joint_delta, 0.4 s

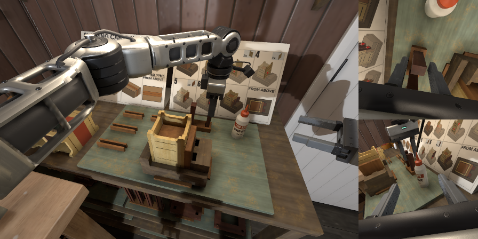R joints 13 40 4 101 108 -70 121, 474 -223 145, 41 89 -20, 91 -42 0, 75. L joints 93 4 -92 54 93 -90 -39, 546 12 112, 0 0 -100, -100 -1 0, 39. Torso joints 431. Base. Head 14 42. Camera 121 20 431, 72 18 -67, 24 -97 0

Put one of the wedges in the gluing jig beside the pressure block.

L500500500500500500500461 B500500500
